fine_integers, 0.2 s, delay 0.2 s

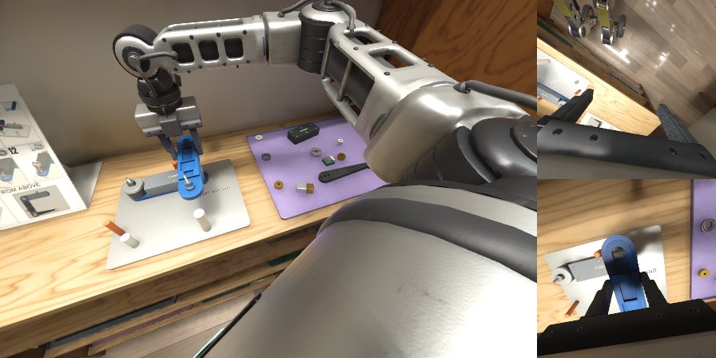R 484 -134 129, 0 0 -100, -40 -92 0, 48. L 300 310 354, 0 0 -100, 0 100 0, 110. Base. Head -42 50. Camera 97 -52 435, 48 -43 -77, -67 -74 0
48419,-13391,12934,30722,-6360,3,4826,29964,30985,35379,-18,31412,20,11000,0,0,0,-7343,8728

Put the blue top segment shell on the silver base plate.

50355,-2215,14064,30762,-6350,26,3829,29982,30991,35342,-18,31414,0,11000,-2,-1,1,-7326,8724
